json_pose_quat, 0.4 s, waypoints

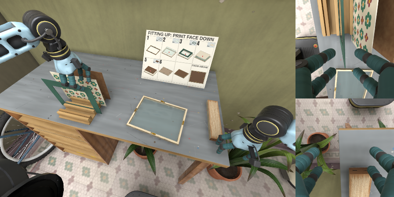R 386 -262 915, 0 0 -100, 0 100 0, 80, tips 19 -48 131, 19 48 131, -19 48 131, -19 -48 131. L 440 379 1086, 11 -2 -99, 99 -4 11, 29, tips 19 23 131, 19 -22 131, -19 -23 131, -19 23 131. Base. Head 14 49. Camera 129 20 1434, 64 16 -75, 25 -97 0
{"right": {"position": [0.386, -0.262, 0.915], "rotation": [0.000, 0.002, 1.000, 0.001], "gripper": 0.080, "thumb": [0.019, -0.048, 0.131], "index": [0.019, 0.048, 0.131], "middle": [-0.019, 0.048, 0.131], "ring": [-0.019, -0.048, 0.131]}, "left": {"position": [0.440, 0.379, 1.086], "rotation": [0.045, 0.721, 0.690, 0.034], "gripper": 0.029, "thumb": [0.019, 0.023, 0.131], "index": [0.019, -0.022, 0.131], "middle": [-0.019, -0.023, 0.131], "ring": [-0.019, 0.023, 0.131]}, "base": [0.000, 0.000, 0.000], "head": [0.249, 0.849]}

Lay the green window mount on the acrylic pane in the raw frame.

{"right": {"position": [0.386, -0.261, 0.915]}, "left": {"position": [0.443, 0.501, 1.096], "rotation": [-0.003, 0.706, 0.708, 0.001], "gripper": 0.030, "index": [0.019, -0.023, 0.131]}}
